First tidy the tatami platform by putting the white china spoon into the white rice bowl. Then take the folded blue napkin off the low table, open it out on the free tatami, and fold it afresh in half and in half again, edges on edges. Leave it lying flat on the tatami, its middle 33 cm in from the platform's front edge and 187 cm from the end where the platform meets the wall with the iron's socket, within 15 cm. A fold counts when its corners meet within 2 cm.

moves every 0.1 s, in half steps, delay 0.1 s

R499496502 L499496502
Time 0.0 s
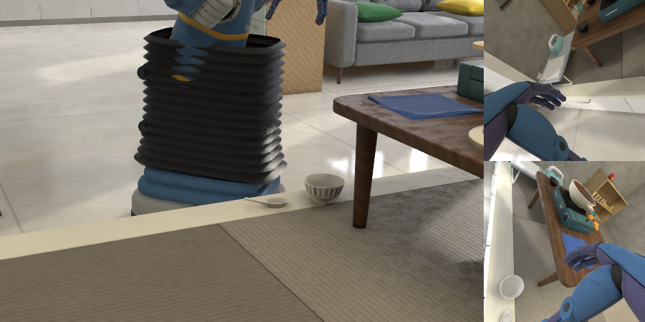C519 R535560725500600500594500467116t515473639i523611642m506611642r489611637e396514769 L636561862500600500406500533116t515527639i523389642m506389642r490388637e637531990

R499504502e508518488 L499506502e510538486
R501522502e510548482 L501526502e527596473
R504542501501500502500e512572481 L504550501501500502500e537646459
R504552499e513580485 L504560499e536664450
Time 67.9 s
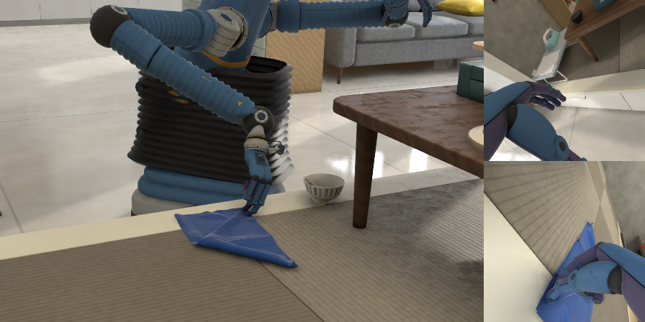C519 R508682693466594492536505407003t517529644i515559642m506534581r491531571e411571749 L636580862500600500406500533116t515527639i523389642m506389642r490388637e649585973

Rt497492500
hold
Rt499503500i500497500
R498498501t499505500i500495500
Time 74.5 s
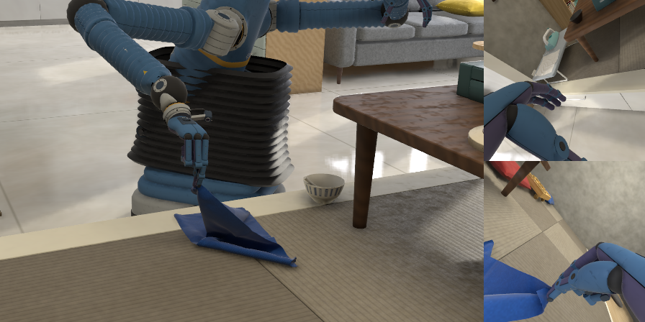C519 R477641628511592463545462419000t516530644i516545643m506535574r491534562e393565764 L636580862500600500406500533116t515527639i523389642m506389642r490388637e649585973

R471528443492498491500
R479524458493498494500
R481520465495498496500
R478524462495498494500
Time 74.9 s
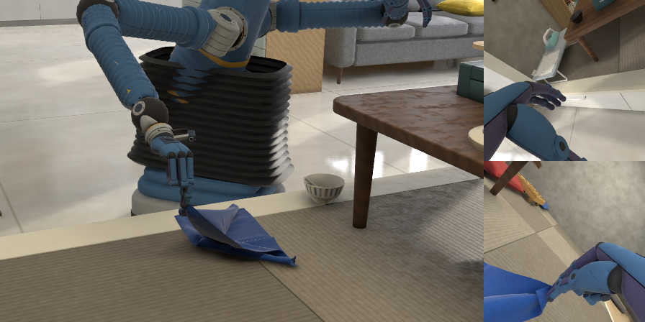C519 R472647615517589459545455422000t516530644i516546643m506535574r491534562e401564757 L636580862500600500406500533116t515527639i523389642m506389642r490388637e649585973

R478536456495498494500
R477548453495498494500
R477552451493498494500
R475550451
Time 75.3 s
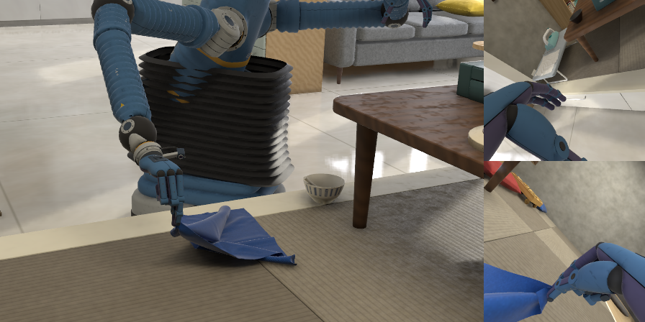C519 R467655606521588457544452424000t516530644i516546643m506535574r491534562e413562749 L636580862500600500406500533116t515527639i523389642m506389642r490388637e649585973

R477548451495500496500
R477548453495498496500
R477550453493498494500
R475552453493500496500 L499496502
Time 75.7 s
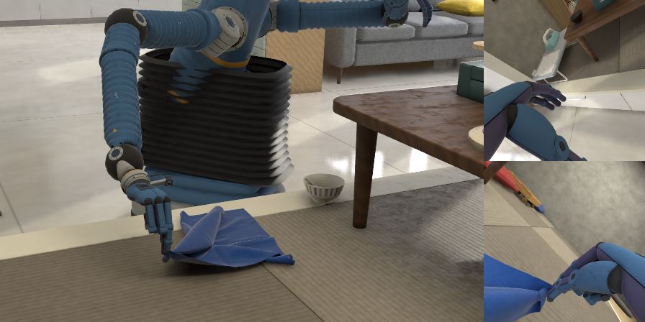C519 R463667595525585454544448427000t516530644i516546643m506535573r491534562e424574741 L636580862500600500406500533116t515527639i523389642m506389642r490388637e649585974

R477552451493500496500
R481544459495500496500
R487530473497500497500
R492512485
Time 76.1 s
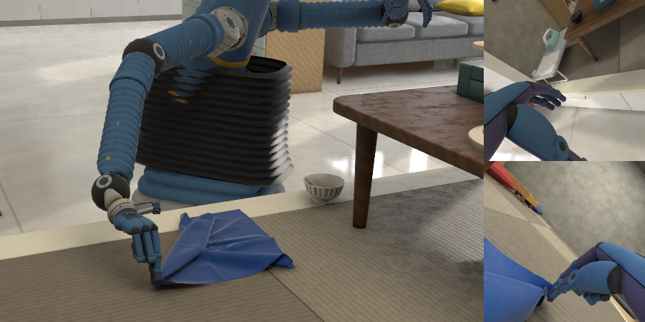C519 R458678585529583452543444429000t516530644i516546643m506535573r491534562e436593735 L636580862500600500406500533116t515527639i523389642m506389642r490388637e649585974

hold
hold
R499496504
hold
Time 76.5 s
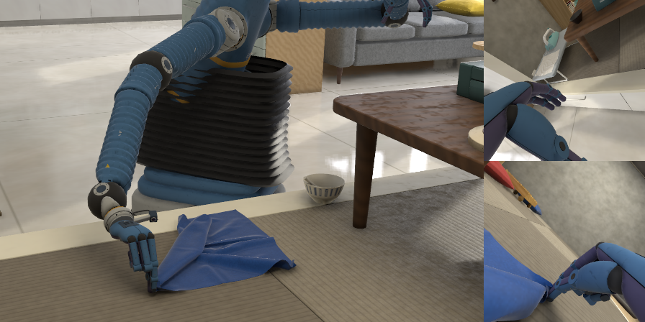C519 R457680583529582451542443429000t516530644i516546643m506535573r491534562e439599734 L636580862500600500406500533116t515527639i523389642m506389642r490388637e649585974

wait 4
Rt499506500i500494497
Rt499500500i500502498m500500501r500499503
Rt499493500i500512499m500498504r500498507
Rt499490500i500515499m500499506r500499507
